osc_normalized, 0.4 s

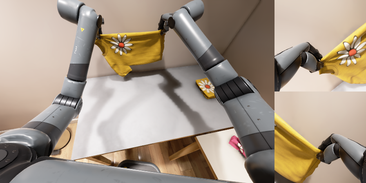R 810 -67 1144, 37 17 -91, 83 38 41, 0, tips 18 41 122, 24 58 125, 6 56 124, -13 51 121. L 705 286 1148, 30 3 -95, -94 -15 -30, 0, tips 18 -41 122, 24 -57 124, 6 -57 124, -13 -52 121. Base. Camera 126 8 1406, 62 7 -78, 11 -99 0

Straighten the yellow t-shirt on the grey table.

[-0.269, -0.098, -0.216, -0.036, 0.075, -0.008, 1.00, 0.000, 0.000, 0.000, 0.000, 0.000, 0.000, 0.000, 0.000, 0.000, 0.000, 0.000, 0.000, -0.270, -0.090, -0.220, -0.036, 0.062, -0.037, 1.00, 0.000, 0.000, 0.000, 0.000, 0.000, 0.000, 0.000, 0.000, 0.000, 0.000, 0.000, 0.000, 0.000, 0.000, 0.000]
